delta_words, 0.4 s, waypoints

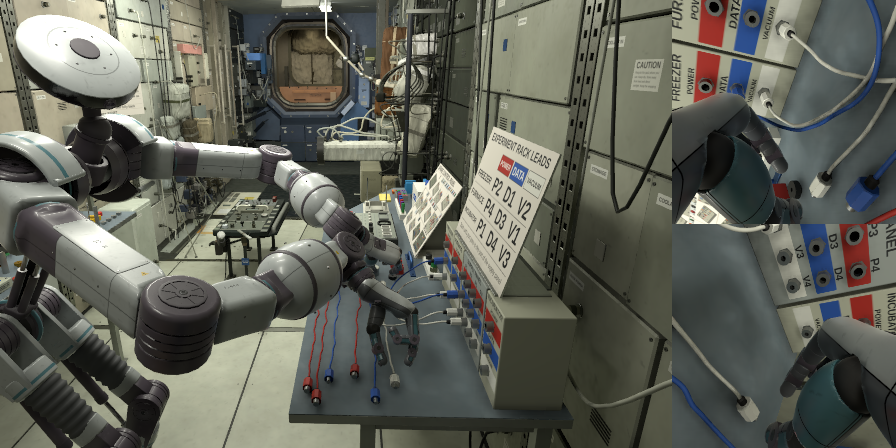R 123 587 850, -2 77 -64, 100 0 -3, 18, tips 21 31 153, 23 85 155, 9 54 92. L 141 587 1300, 6 77 64, -100 0 9, 19, tips 21 -31 153, 23 -85 155, 9 -55 93. Base. Camera 653, 0 32 95, 100 1 0

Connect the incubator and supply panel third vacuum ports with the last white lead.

R down 48 near 1 ccw 1 close 1t500500500i501500500m500500500 L down 47 tipaway 0 close 1t500500500i500500500m500500500 B500500500
